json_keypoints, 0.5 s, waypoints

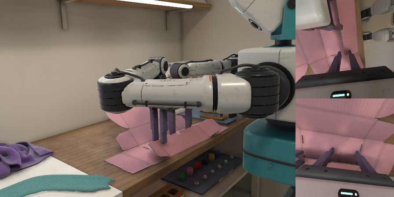R 447 -42 15, 0 0 -100, -5 -100 0, 89. L 426 115 47, -1 0 -100, -100 5 1, 29. Base. Camera -168 806 380, 67 -72 -20, -74 -67 -4
{"right": {"points": [446.6, -41.7, 134.8, 449.9, 12.8, 14.9, 444.1, -96.0, 14.8]}, "left": {"points": [427.0, 114.6, 167.4, 401.9, 116.1, 47.5, 450.8, 113.4, 47.2]}, "base": [0.0, 0.0, 0.000]}

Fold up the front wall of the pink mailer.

{"right": {"points": [449.0, -44.0, 121.8, 451.7, 10.6, 1.9, 446.4, -98.4, 1.8]}, "left": {"points": [432.0, 114.3, 163.1, 406.9, 115.7, 43.3, 454.8, 113.1, 42.8]}, "base": [0.1, 0.0, 0.000]}
